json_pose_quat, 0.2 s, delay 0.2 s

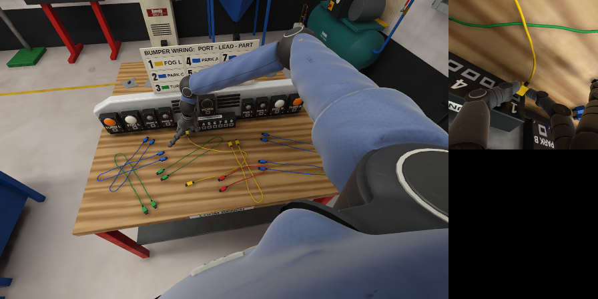R 879 -249 905, 27 3 -96, -17 99 -2, 65, tips 0 -17 175, 15 126 155, -15 15 178. Base. Head -30 53. Camera 123 -45 1750, 52 -31 -80, -51 -86 0
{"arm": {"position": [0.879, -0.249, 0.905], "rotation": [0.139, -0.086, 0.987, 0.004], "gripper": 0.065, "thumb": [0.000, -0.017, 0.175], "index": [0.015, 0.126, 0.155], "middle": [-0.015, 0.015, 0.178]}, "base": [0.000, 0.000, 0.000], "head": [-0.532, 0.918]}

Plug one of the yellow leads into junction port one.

{"arm": {"position": [0.891, -0.254, 0.905], "rotation": [0.139, -0.079, 0.987, -0.002], "gripper": 0.050, "thumb": [0.000, -0.011, 0.173], "middle": [-0.015, 0.004, 0.174]}}
